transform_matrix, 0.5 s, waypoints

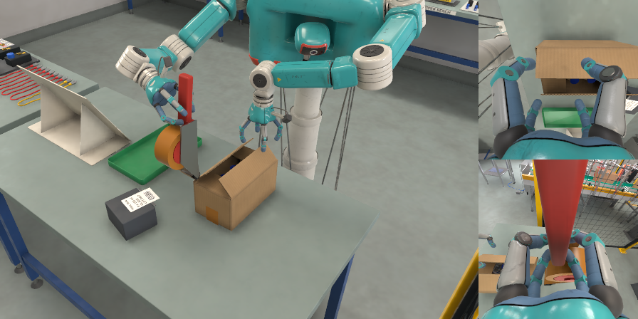R 620 -151 412, 26 89 -37, 72 -43 -54, 27, tips 0 -20 121, 20 0 122, 0 21 123, -21 0 123. L 385 -36 228, 0 -1 -100, 84 54 0, 90, tips 0 52 123, 51 0 123, 0 -51 123, -51 0 123. Base. Camera 1386 349 969, -72 -33 -61, -42 91 1
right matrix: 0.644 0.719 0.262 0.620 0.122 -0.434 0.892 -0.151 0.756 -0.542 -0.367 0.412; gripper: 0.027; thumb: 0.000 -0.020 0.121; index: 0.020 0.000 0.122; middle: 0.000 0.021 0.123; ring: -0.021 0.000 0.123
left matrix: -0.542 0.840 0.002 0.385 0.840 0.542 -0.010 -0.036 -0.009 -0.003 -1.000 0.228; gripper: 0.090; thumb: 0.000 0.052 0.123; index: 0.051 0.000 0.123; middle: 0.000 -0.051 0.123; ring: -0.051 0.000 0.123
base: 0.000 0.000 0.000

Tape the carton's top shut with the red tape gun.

right matrix: 0.630 0.728 0.269 0.622 0.131 -0.441 0.888 -0.127 0.765 -0.524 -0.373 0.377; gripper: 0.012; thumb: 0.000 0.008 0.103; index: -0.020 0.002 0.089; middle: -0.002 -0.021 0.084; ring: 0.022 0.002 0.085
left matrix: -0.535 0.845 0.000 0.380 0.845 0.535 -0.010 -0.061 -0.009 -0.005 -1.000 0.196; thumb: 0.000 0.051 0.123; middle: 0.000 -0.052 0.123
base: 0.000 0.000 0.001
